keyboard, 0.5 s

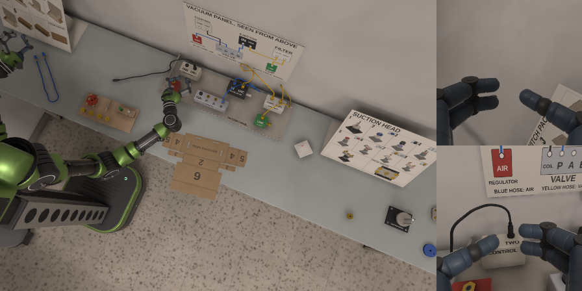R -159 1310 636, 48 6 88, 88 -5 -47, 22, tips 0 -20 130, 12 19 130, -12 20 131. L -835 1114 741, 47 -51 72, 45 84 31, 23, tips 0 20 130, 12 -20 131, -12 -19 131. Base. Camera 1438, 0 97 23, 100 0 0

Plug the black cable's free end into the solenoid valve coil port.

-
